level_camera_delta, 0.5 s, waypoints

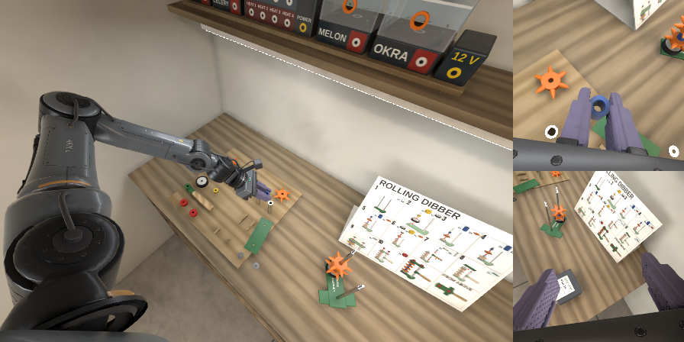R 535 285 -210, -9 69 72, 85 -32 42, 94. L 36 659 400, 71 71 -1, -2 0 -100, 21. Base. Camera 838, 0 79 61, 100 0 0

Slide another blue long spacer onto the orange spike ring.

R500500500 L627437369500500500488 B500500500
